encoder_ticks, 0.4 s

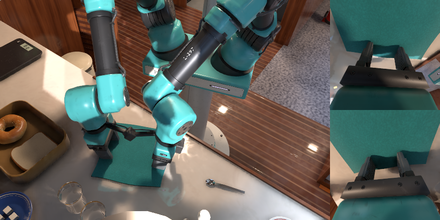R joints -13 44 94 -12 47 -77, 656 -126 20, -4 18 -98, 99 16 -1, 56. L joints -22 45 98 -15 40 -47, 633 30 20, 3 -19 -98, -99 -17 1, 56. Camera 1033 180 714, -62 -21 -76, -34 94 1
1899,2546,3115,1913,2586,1167,56,1801,2559,3168,1882,2499,1510,56

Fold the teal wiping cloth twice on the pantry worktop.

1899,2550,3118,1910,2580,1170,56,1803,2562,3169,1883,2493,1509,56
